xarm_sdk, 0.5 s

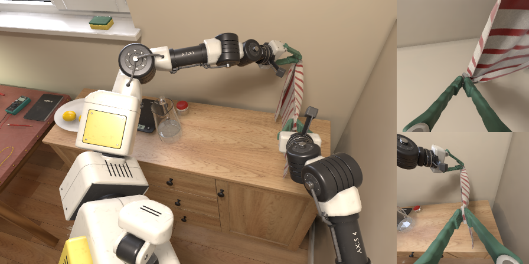R 697 169 374, 55 68 -49, 78 -63 0, 2. L 915 413 388, 90 -2 -44, -40 35 -85, 2. Camera 238 -212 1038, 23 60 -77, 87 -47 -11
right.set_servo_cartesian([697.1, 169.2, 374.1, 179.9, -61.0, 51.0])
right.set_gripper_position(10)
left.set_servo_cartesian([914.8, 413.1, 388.2, -117.3, 17.6, -100.2])
left.set_gripper_position(13)

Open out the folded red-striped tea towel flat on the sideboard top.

right.set_servo_cartesian([697.9, 166.2, 376.7, 180.7, -60.0, 50.2])
right.set_gripper_position(0)
left.set_servo_cartesian([920.3, 414.2, 383.1, -117.4, 19.9, -101.7])
left.set_gripper_position(5)
